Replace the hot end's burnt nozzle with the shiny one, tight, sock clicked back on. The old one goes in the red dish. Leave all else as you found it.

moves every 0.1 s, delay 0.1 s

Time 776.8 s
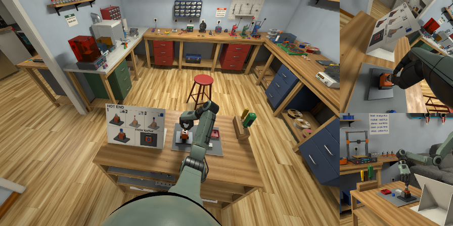C546 R525682392502600498423503564002t519541648i522570650m508554576r486551568e520649298

R500500499501540500500t502511497i501488496
R500501499501539500500i502488496
R500500500500537500500
R500500500500536499500t503511497
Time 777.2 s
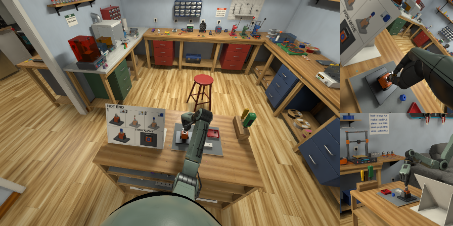C546 R525682392500600498474502597002t519542648i521570650m508554576r486551567e512658287

R500500500500536499500i502489496
R499500499500536499500
R499501499499536499500
R499501500499536500500
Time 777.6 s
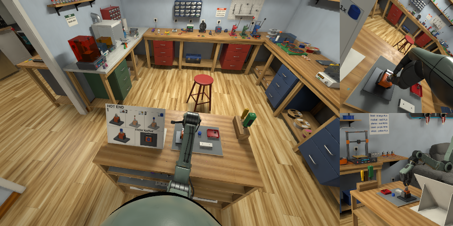C546 R526682392499600498530502596002t519542648i522570650m508554576r486551567e505660284

R499501500500536500500
R499501500499537499500
R499501500499532499500
R499501500499525499500
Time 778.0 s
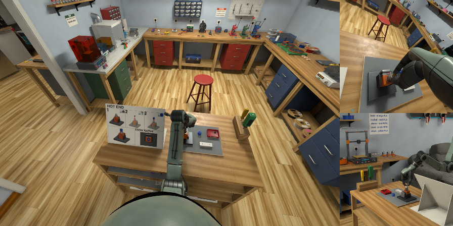C546 R526682392497600499576502565002t519542648i522570650m508554576r486551567e500658289

R499501500499515500500
hold
R500500500499501500500
Rt504512497
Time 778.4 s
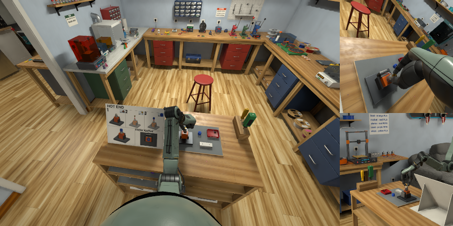C546 R526682391497600500586502550002t519542648i522570650m508554576r486551567e499657291

Rt504510497i501490497
Rt502505499i501495499
Rt500499500i501500500
Ri500501500
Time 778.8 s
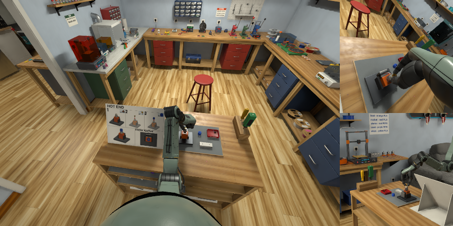C546 R526682391497600499587503550003t519541648i522571650m508554576r486551567e499657292

Rt500499500
Rt500499500i499501500
Rt500498500i500502500
Rt500494500i499506500m500500502r500499502
Rt501492500i499509500r500498506
Rt501493500m500499508r500499506
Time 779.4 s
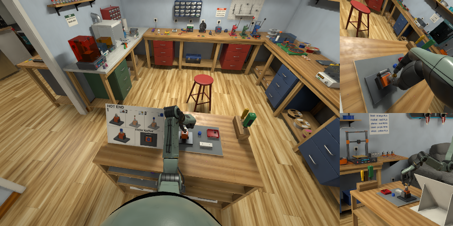C546 R526682391497600499587503550012t519535648i521577650m508554577r486550570e499657292

Rm500499505r500499507
Ri499502500m500499509r500499506
Rm500500506r500499505
R500500500500492500500m499500506r500499503
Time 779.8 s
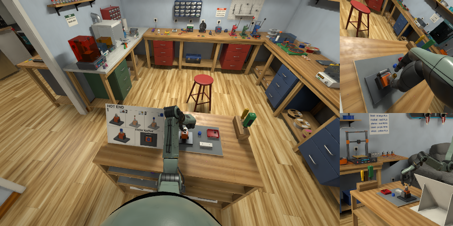C546 R526682391497600499587503550017t519531648i520582650m508552586r487549578e499657292

R500500500500480500500r500500502
R500500500500471500500
R501499500500466500500m500500501
R501500500500464500500
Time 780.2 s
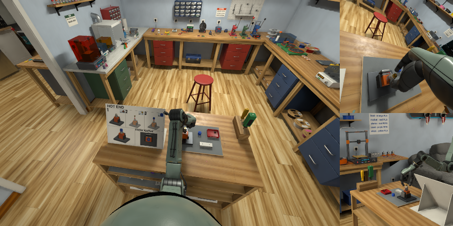C546 R526682392499600497560503580018t519531648i520582650m508552589r486549580e502660286

R500500500501464500500
R500500500501465501500
R500499500500465501500
R501499501500464501500
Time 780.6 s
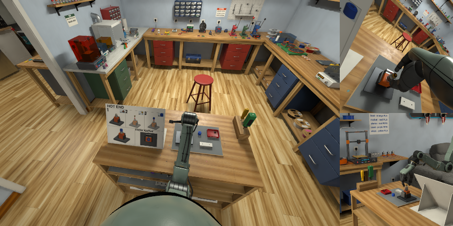C546 R525682392500600497509503600018t519531648i520582650m508552589r486549580e508660284

R501500501500463501500
R501500500500463501500
R500499500500463501500
R500499500500462501500
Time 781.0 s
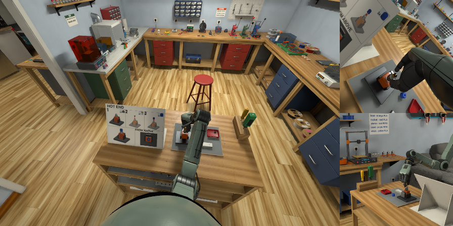C546 R525682392502600497454503589018t519531648i520582650m508552589r486549580e516655291

R500499501500461501500
R500499501500460501500
R500499500499460501500
R500499500499462501500
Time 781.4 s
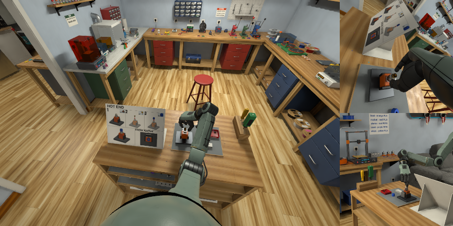C546 R525682392503600499411503546018t519531648i520582650m508552589r486549580e523644304

R500499500499465500500
R499499500500468500500
R499498500500469500500t500501500i500497500
R500499500499472500500
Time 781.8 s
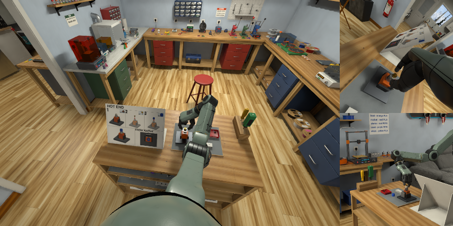C546 R524682392503600501400503496018t519531648i520582650m508552589r486549580e526628317

R500499500499477500500i500498500
R500499500500487500500t500501500i500497499
Rt500506499i501493498m500500498r500500498
Rt500501500i500499500m500501500r500499500
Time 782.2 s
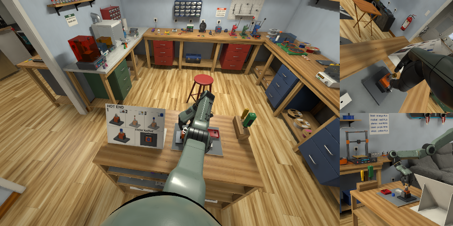C546 R524682392502600501403502474013t520533648i521578649m508552589r486549579e526619324

R500499500500500499500t500501500i500499500
Rt500504499i500496499m500500499r500500499
Rt500499500i500501500m500500501r500500501
Rt500500501i500501501
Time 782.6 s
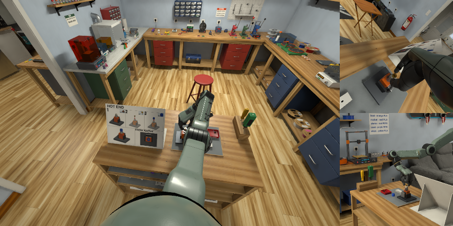C546 R524682392503600501404503474009t520536648i521575649m508552588r486548579e526619324

Rt500501501i500500501r500500501
hold
Rt500505500i500495500
Rt500505500i500496500
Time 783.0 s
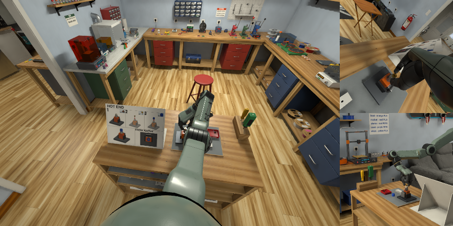C546 R524682392503600501403503474008t520537649i521575650m508553590r486548580e526619324

Rt500502500i500498500
Rt500504499i501496499m500500499r500500499
Rt500508498i501492498m500500496r500500497
Rt501512496i502488496r500500496
Rm500500496
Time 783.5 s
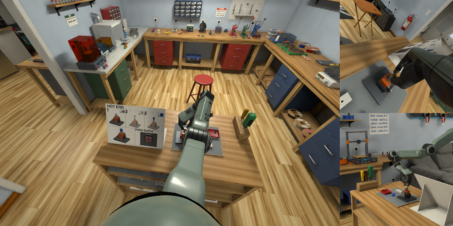C546 R524682392503600501403503474002t520541648i521571650m508553587r486548578e526619324

Rt501512497m500500496r500500497
Ri502489497m500500496r500500497
R500500500500502500500m500500496r500500497
R500500500500510500500m500500496r500501497
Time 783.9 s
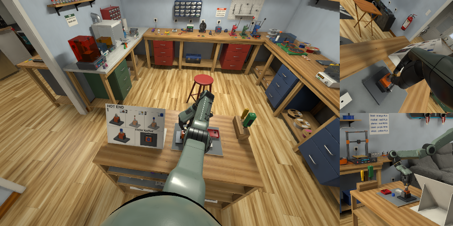C546 R524682392503600501403503474001t520542648i522571650m508553583r487548574e526619323

R500500500500518500500r500501497
R500500500500525500500t501510497i501490497m500500497r500501497
R500500500500529500500t502509497i501491497m500500497r500501497
R500500500501531500500t503507498i501493498m500501497
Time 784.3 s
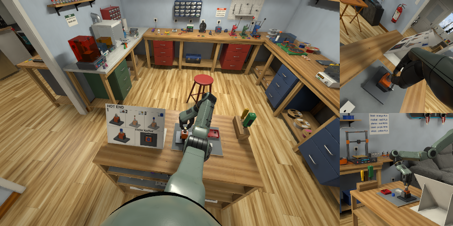C546 R525682392503600499400503505001t518542648i522571650m508553579r486549570e525633314

R500501500501534500500i500494498r500501498
R500501500500537501500r500502499
R500501499500540501500t502508498i500493498
R500501500501541500500t502509497i501492497
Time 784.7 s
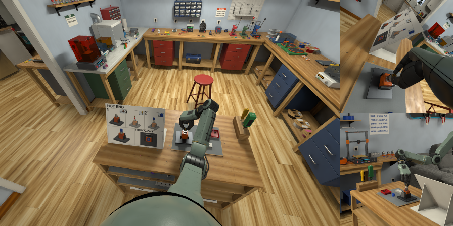C546 R525682392502600498417503556002t519541648i521571650m508554576r486551568e521648300

R500501500501540499500
R500501499500539499500t503510497i502491497
R500500500500538500500t503512497i502490497
R500500500500537500500t503512497i502488497
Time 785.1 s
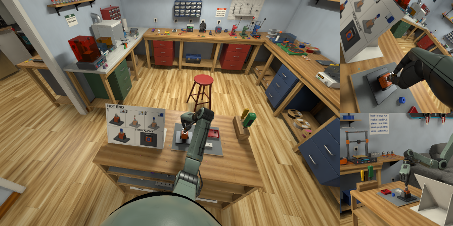C546 R525682392501600497466503594002t519542648i522571650m508554576r486552568e514657288

R500501499500537499500
R500501500500536499500
R500501500500535499500t503511497i501489497
R500501500499536499500t503509497i500492497
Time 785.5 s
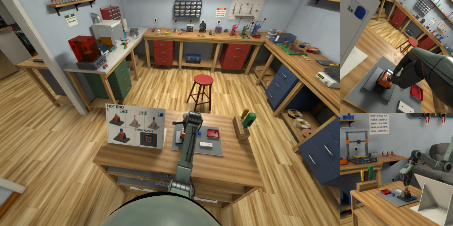C546 R526682392498600498521502598002t519542648i522570650m508554576r486552568e506660284

R500501500499536499500t503505499i500495499
R499501500499537499500t502504499i500497499m500500501r500499501
R499501500499536499500t502504499m500499503r500499502
R499501500499529499500t502504499m500499504r500498503
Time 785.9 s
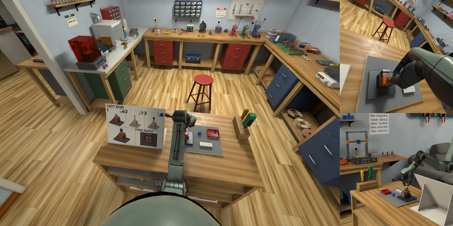C546 R526682392497600499570503571003t520541649i521571650m508554576r486551568e500659288

R499501500499521499500t501503499i500498499m500499505r500499504
R500501500499511500500t501504499i500497499
R500501500499503500500t501505499i500496499
Rt502509498i501492498m500500499r500500499
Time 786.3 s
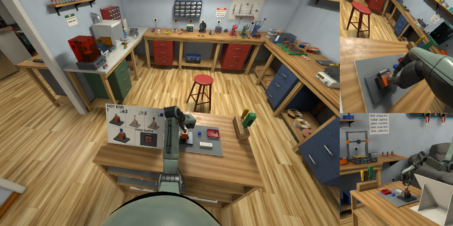C546 R526682391497600500587503550002t520541649i521571650m508553582r486550572e499657291

Rt502511497i501490497m500501497r500501497
Rt501508498i501493498m500500498r500500498
Rt500502499i500498499m500500501r500500501
Rt500499500i500501500
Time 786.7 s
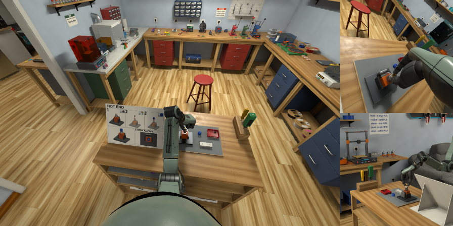C546 R526682391498600499586503550002t520541649i521571650m508553580r486550571e499657292

Rt500499500i500501500
R500500500t500498500i500501500r500500501
Ri500502500
Rt500496500i499504500
Rt500493500i499508500m500500502r500499502
Rt500492500i499508500m500499504r500499505
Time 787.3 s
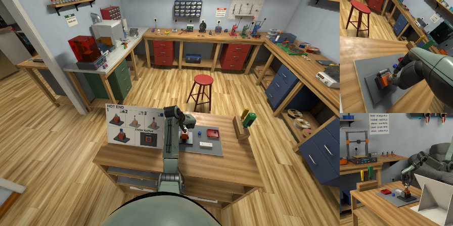C546 R526682391497600499586503550007t519538649i521575650m508553582r486550573e499657292

Rm500499506r500499505
Rr500499504
Rr500499503
R500500500500498500500m500501502
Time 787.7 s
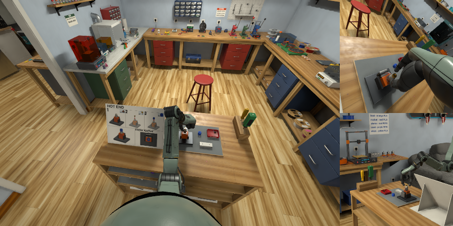C546 R526682391498600499586503550017t519531648i520582650m508552587r487549578e499657292

R500500500500488500500
R500500500500477500500
R500500500500469500500
R501500499500465500500
